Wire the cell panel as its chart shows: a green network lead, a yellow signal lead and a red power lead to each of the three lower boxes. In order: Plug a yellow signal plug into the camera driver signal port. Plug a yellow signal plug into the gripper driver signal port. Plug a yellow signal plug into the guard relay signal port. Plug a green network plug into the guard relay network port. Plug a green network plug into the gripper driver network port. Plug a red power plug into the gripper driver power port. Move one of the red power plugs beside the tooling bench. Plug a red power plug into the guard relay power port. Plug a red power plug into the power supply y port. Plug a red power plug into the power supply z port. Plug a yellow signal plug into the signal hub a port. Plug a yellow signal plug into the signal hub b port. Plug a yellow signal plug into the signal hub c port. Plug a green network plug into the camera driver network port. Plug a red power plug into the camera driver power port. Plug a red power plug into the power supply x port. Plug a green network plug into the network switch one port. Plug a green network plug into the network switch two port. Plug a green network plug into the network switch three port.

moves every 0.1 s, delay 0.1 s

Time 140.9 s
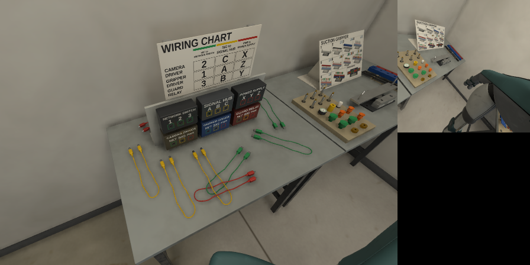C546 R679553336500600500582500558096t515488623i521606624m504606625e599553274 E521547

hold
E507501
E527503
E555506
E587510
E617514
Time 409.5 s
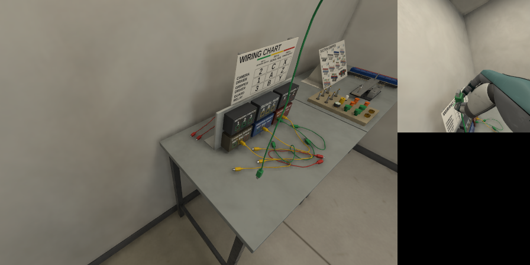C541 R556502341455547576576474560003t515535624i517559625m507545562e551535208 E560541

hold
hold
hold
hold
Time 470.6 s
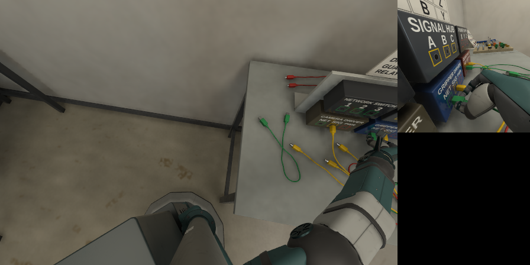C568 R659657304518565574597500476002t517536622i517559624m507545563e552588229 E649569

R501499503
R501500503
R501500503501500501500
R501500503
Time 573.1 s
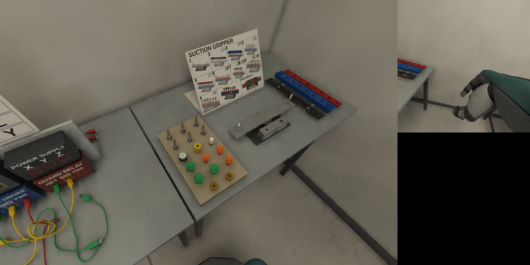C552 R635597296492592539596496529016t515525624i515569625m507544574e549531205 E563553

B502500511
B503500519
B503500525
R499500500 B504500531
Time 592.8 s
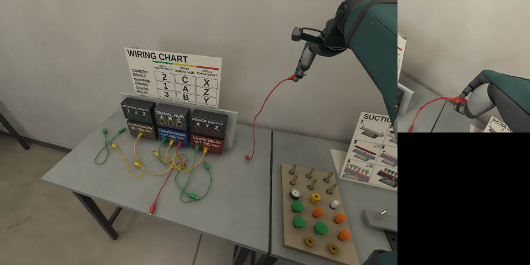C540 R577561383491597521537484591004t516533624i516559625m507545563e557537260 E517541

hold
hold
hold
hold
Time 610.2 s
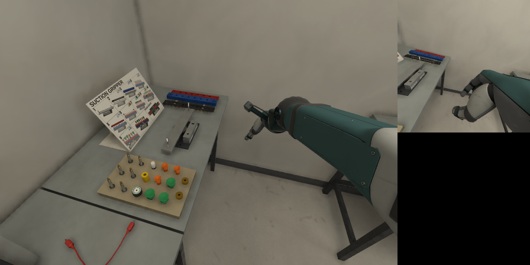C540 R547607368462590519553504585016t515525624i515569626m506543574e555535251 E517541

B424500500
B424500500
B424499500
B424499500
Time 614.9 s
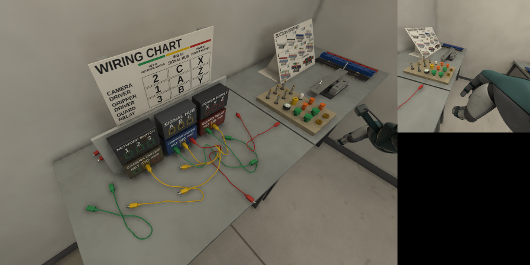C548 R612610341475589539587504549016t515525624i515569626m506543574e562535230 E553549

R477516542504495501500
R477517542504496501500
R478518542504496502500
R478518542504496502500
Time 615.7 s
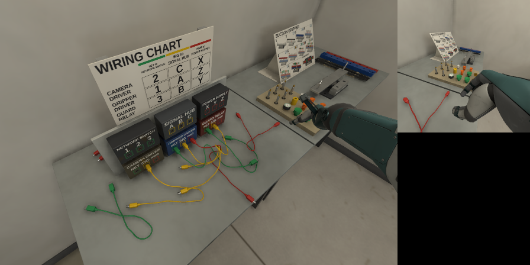C548 R594625375466584543580502560016t515525624i515569626m506543574e567545257 E553549

R476523537505498503500
R477523536506499503500
R479523537506499503500
R479523537506499503500
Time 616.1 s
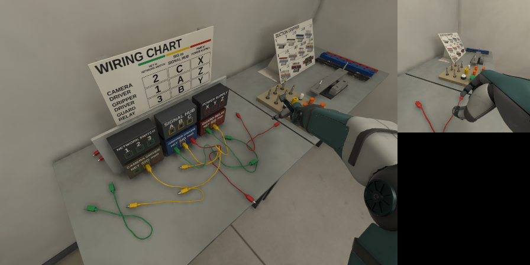C548 R584634391462580547578501562016t515525624i515569626m506543574e566555270 E553549

R478524537506499504500
R477525535506499504500
R477525534505499504500
R478526533505499503500
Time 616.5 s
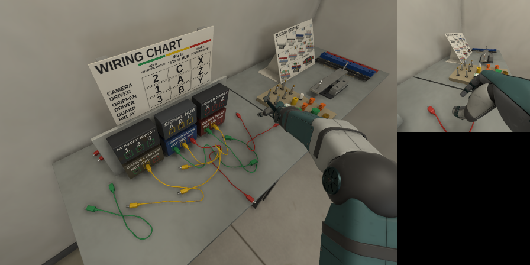C548 R574644407457574552577500563016t515525624i515569626m506543574e564567282 E553549

R478527532504499503500
R477529531503498502500
R477529530502497501500
R479527527
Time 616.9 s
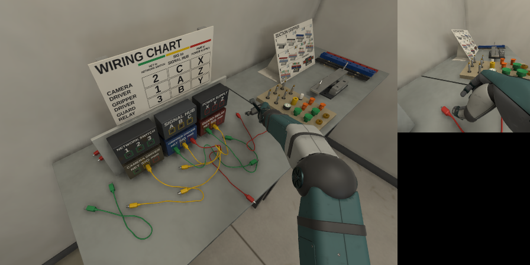C548 R564656420453570554576501565016t515525624i515569626m506543574e561584292 E553549

R483525523501498500500
R489520516501498500500
R494515510
R498507505
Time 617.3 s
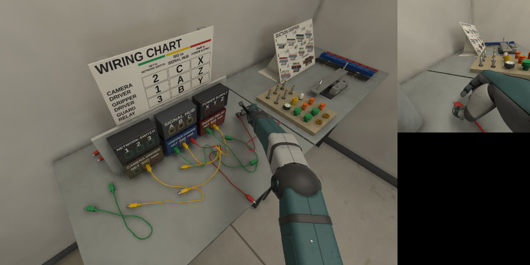C548 R557666430451569552573500568016t515525624i515569626m506543574e558603297 E553549

hold
hold
hold
R501501501
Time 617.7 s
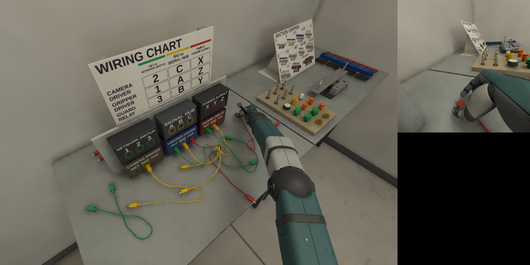C548 R556668431451569553573500568016t515525624i515569626m506543574e558607298 E553549

R501503502
R501505502
R501505502
R500505500
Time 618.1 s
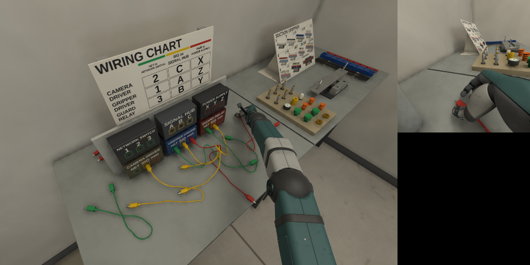C548 R556670432451569553573500568016t515525624i515569626m506543574e558609298 E553549

R499506498
R495504497499499499500
R492502496499498499500
R491500495498498498500
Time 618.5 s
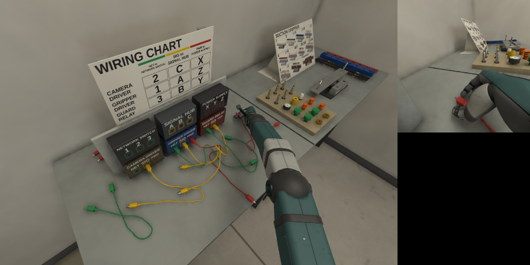C548 R555671431450570552572500569016t515525624i515569626m506543574e558610298 E553549

R491500495498498498500
R491499494498498498500
R492499494498498498500
R492499494498498498500
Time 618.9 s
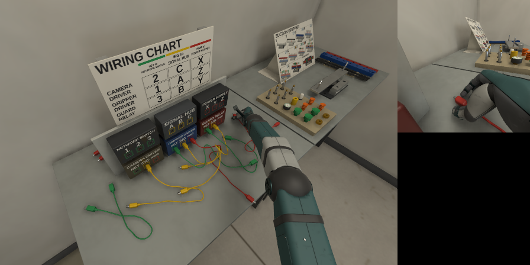C548 R552672429451572548570500571016t515525624i515569626m506543574e557606298 E553549

R491498495499498498500
R492499495499498498500
R493500496499498499500
R495500496499499499500
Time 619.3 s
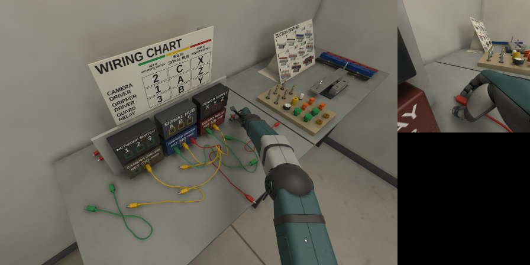C548 R548671427451574546568500574016t515525624i515569626m506543574e555603298 E553549

R496500497499499499500
hold
hold
hold
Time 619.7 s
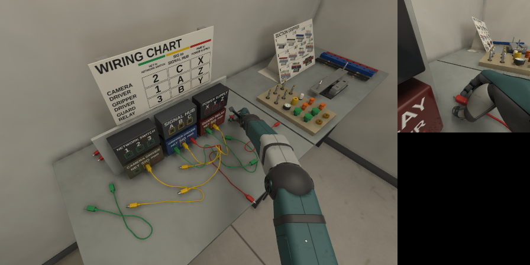C548 R547671426451575544567500574016t515525624i515569626m506543574e555601297 E553549

R500500499499500500500
R499500498497500501500
R499500498496501501500
R498500497496501501500
R498500496497501501500
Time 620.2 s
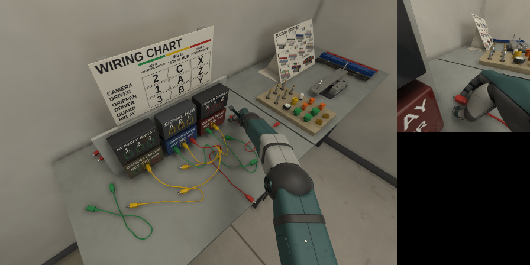C548 R547672425450576541567504574016t515525624i515569626m506543574e555601297 E553549

R497499496498501501500
R497500496499501501500
R497500496
R498500497500501501500
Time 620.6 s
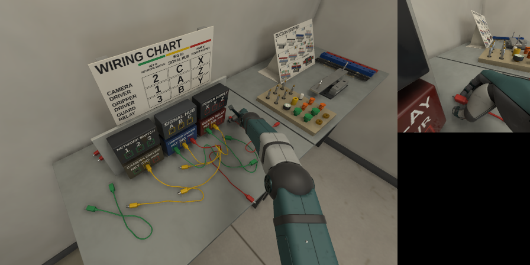C548 R546672423449576540568506573016t515525624i515569626m506543574e554600297 E553549

hold
R499501500
hold
R500500500
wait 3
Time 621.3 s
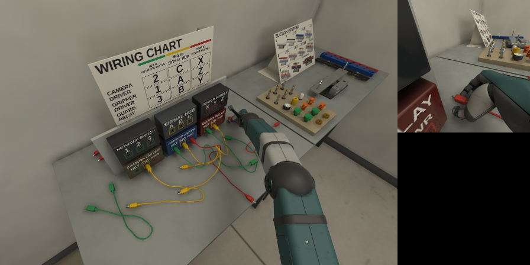C548 R545672423449576540568507573016t515525624i515568625m506543574e554599297 E553549

hold
Ri499499499
hold
R499500499501500500500
R499500499503500501500
R499501499504501501500
R500501499505501501500i500501500
R501501499505501501500i500501501
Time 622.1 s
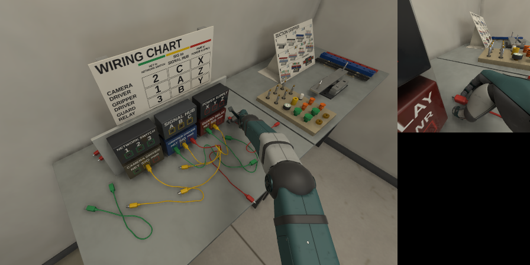C548 R545672423449574543568505573015t515525624i515568625m506543574e554598297 E553549

R501500499505501501500
R500500499504501501500
hold
hold
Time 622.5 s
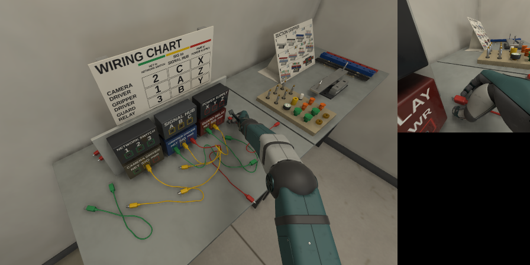C548 R545672422448570549569501572016t515525624i515569626m506543574e554596296 E553549

R500500500i500497500
Rt500504500i501494500
Ri501494500
Rt499504500i500493499
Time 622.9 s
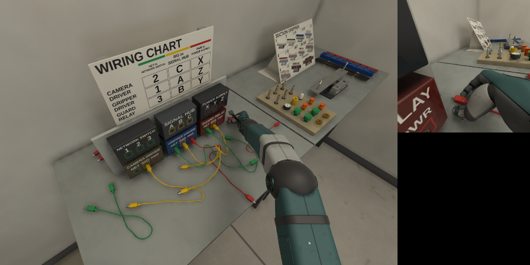C548 R545672422448570549569501572012t515527624i516565626m506543574e554596296 E553549

Rt500504500i500494499
Ri500494500
Rt500504500
Rt500507498i501493498
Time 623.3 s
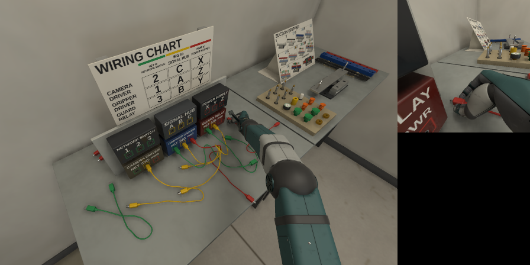C548 R545672422448570549569501572006t515530624i516559626m506543574e554596296 E553549

Rt502522492i504480490m500500497
Rt504534484i507468482
Rt505536482i507467480m500500497
Rt505536482i507466480m500500497
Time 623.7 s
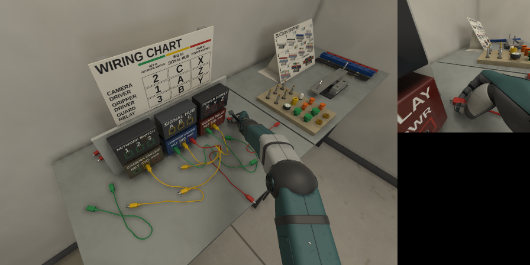C548 R545672422448570549569501572002t515533624i516557625m506543571e554596296 E553549

Rm500500497
Rm500500497
Rm500500497
hold
Rm500500497
hold
R500498499
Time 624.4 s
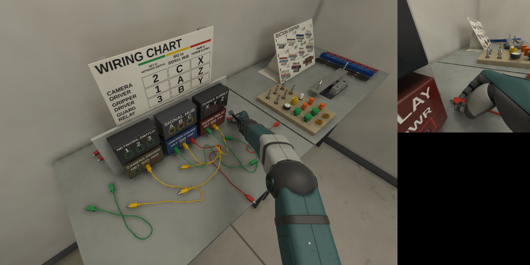C548 R545672422448570549569501572002t515534624i516557625m506544565e554596296 E553549

R501495497m500501498
R503491495500501501500
R506488492500502501500
R509488488499503502500
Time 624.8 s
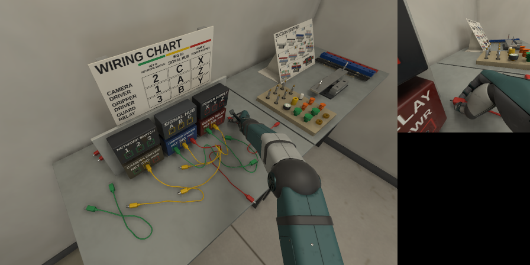C548 R546670421448569550570502571003t515534624i516557625m507545563e554594295 E553549

R511489483497503503500
R510491480496504504500
R507493479495505505500
R500494479494505506500
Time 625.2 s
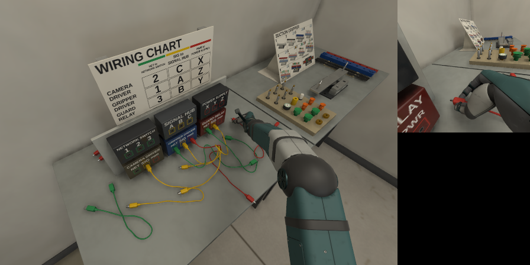C548 R550665414447569550574508567003t515534624i516557625m507545563e556584292 E553549

R492494480494504507500
R486495481495503507500
R483498482496503506500
R482499484496503506500
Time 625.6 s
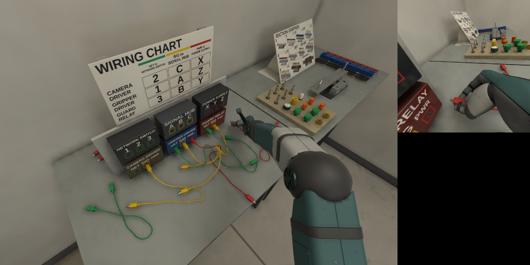C548 R546663406444567548576520562003t515534624i516557625m507545563e555576288 E553549

R481499487496503506500
R481500495496502505500
R483501504497501504500
R486502509498500502500
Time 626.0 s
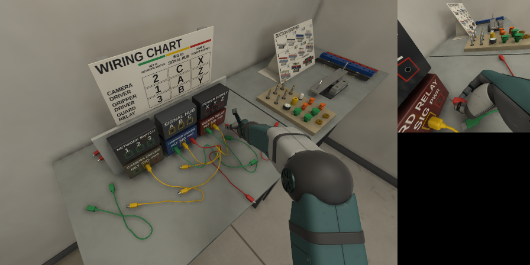C548 R539663402440565547576529558003t515534624i516557625m507545563e552572286 E553549

R491501509
R495500505
hold
R499499500500500500500
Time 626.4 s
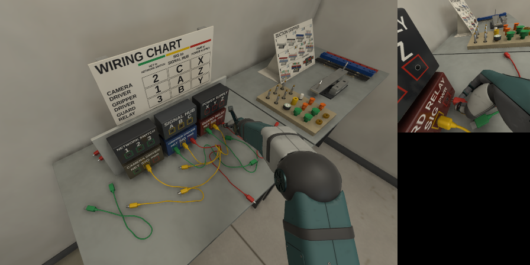C548 R535664405439565545575531558003t515534624i516557625m507545563e550575287 E553549

R500499500
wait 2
R500499500499501501500
R499498500497502502500
R498498500496502502500
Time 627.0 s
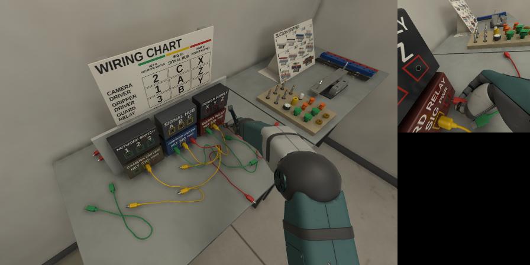C548 R535663405439565545576532557003t515534624i516557625m507545563e550575288 E553549

R498499501495502502500t506535482
R498499502495502502500
R498499502496502502500
R499499501
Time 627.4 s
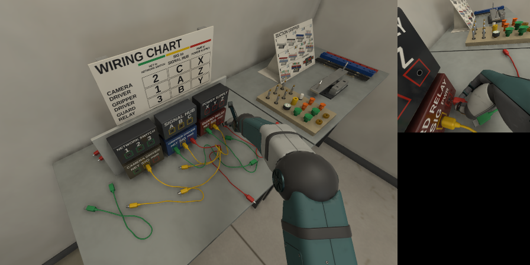C548 R534663405438566543576538552003t515534624i516557625m507545563e550576288 E553549

R499500501499501501500
R500500500
hold
hold
hold
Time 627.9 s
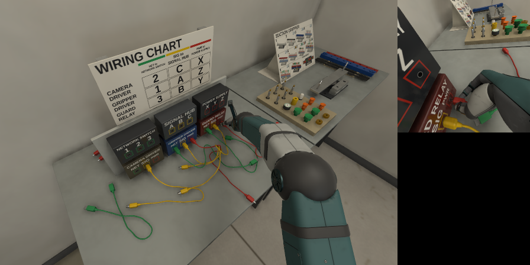C548 R534663406438566543577540551003t515534624i516557625m507545563e549577288 E553549

hold
R500501501
hold
hold
hold
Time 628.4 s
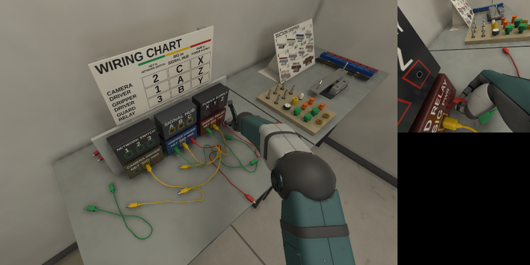C548 R534663406438566543577540551003t515534624i516557625m507545563e549577289 E553549

hold
hold
R501499500
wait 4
R501501500
R500501500
hold
R499499500
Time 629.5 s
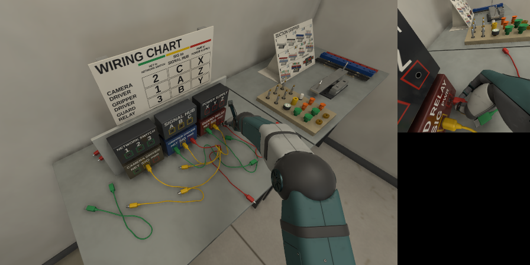C548 R534663406438566543577540551003t515534624i516557625m507545563e550578289 E553549

hold
hold
R499500501
hold
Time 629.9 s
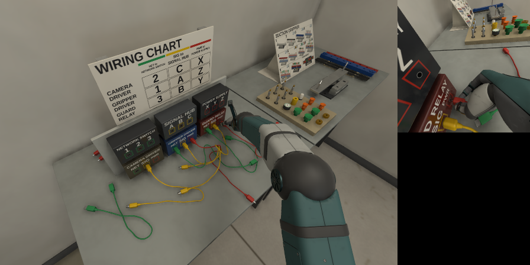C548 R534663406438566543577540551003t515534624i516557625m507545563e549578289 E553549

hold
R499500500
R499500501
hold
R498500501
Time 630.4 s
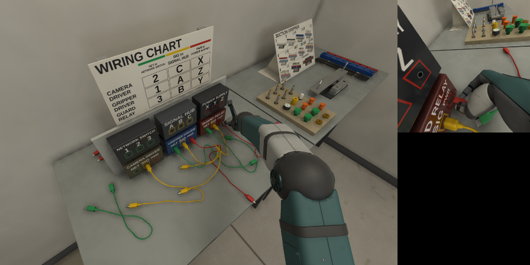C548 R534663406438566543576540551003t515534624i516557625m507545563e549578289 E553549

R498500501t507535482
hold
R500500500
hold
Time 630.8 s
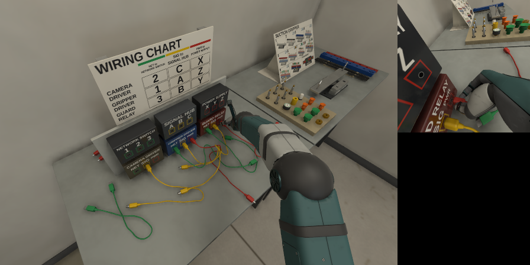C548 R533663407438566543576540551003t515534624i516557625m507545563e549578289 E553549

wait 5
R499500501
R499499502
R499499502500501501500
R499500502
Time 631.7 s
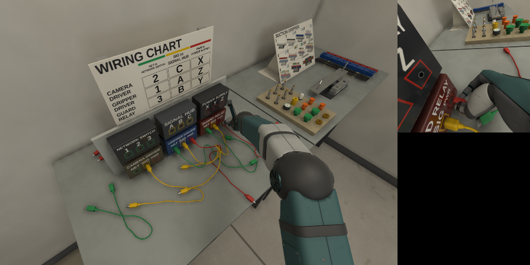C548 R533663407438566542576540551003t516534624i516557625m507545563e549578289 E553549

R499500502500501501500
R499500503
R498500503500501501500
R498500503
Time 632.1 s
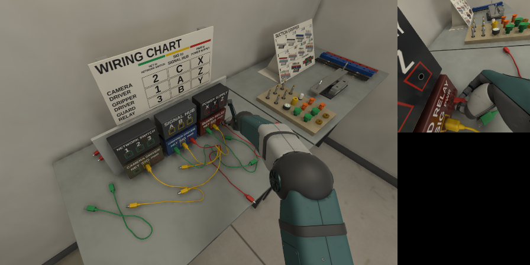C548 R533663407437565543577541550003t515534624i516557625m507545563e549579289 E553549

R498500503500501501500
R498500504
hold
R500500500
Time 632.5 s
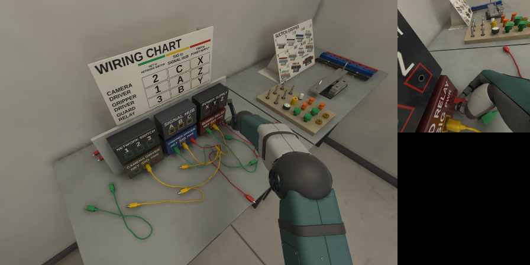C548 R533663408437564544577542549003t514534623i516558625m507545563e549579290 E553549

hold
hold
R500500501
hold
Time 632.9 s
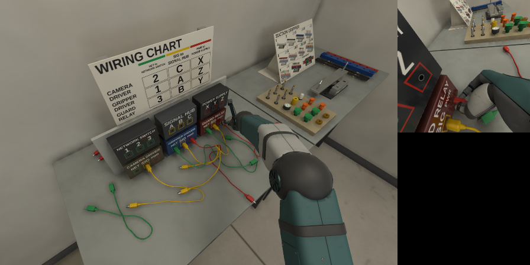C548 R533663407437564544577542549003t515534623i516557625m507545563e549579289 E553549

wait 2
R499500501
R499500502500501501500
hold
R498500503500501501500
R498500503500501501500
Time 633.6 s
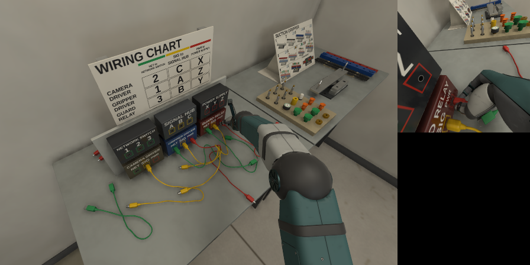C548 R533663407437564544577542548003t515534623i516557625m507545563e549579290 E553549

R497500504500501502500
R497500504
R497500505500501501500
R497500504500501501500
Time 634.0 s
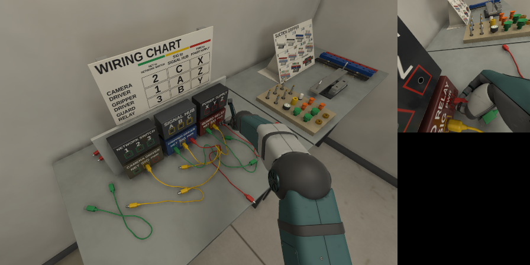C548 R533663408437563545577543547002t514534623i516558625m507545563e549579290 E553549

R497500504
R497500504t510535483
R497500504
R497499504
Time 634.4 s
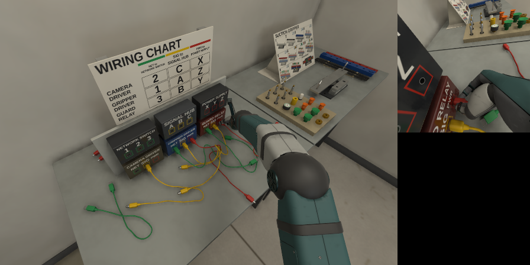C548 R532663409437563545577544546002t514534623i516558625m507545563e548580290 E553549

R497499505
R496499505
R495499505
hold
R499501501500500500500t506535483
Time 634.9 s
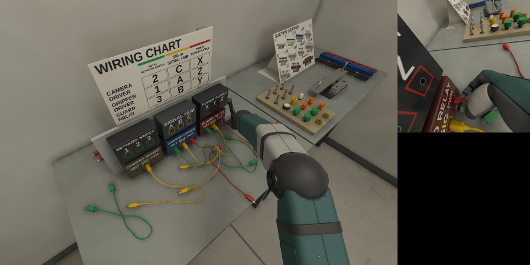C548 R532663409437563545577544546002t513534623i516558625m507545563e548580290 E553549

hold
hold
hold
hold
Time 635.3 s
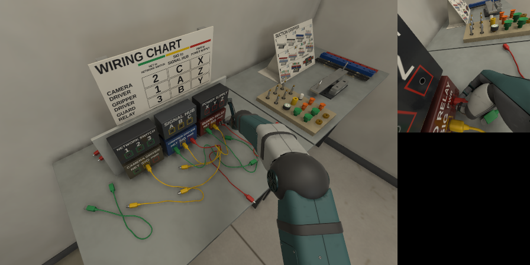C548 R532663408437563545577544546002t513534623i516558625m507545563e548580290 E553549

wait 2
R499500501
R500500500500499499500
R501500499
R501500499500499499500
R503500498500499499500
R503500498500499498500
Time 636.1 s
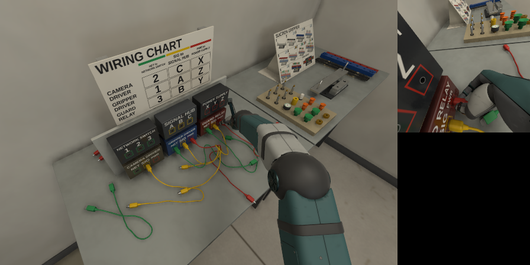C548 R533663408437564544577543547002t513534623i516558625m507545563e549580290 E553549

R503500498500499499500
hold
hold
R502500499
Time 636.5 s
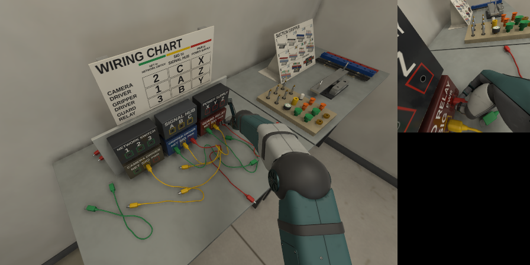C548 R533663408437565543577542548003t514534624i516557625m507545563e549580290 E553549

Rt504528489i505473487
R501500500t501510497i501490497
Rt500499500i500501500
Rt500497500i499503500
R500500499t501496500i500505500
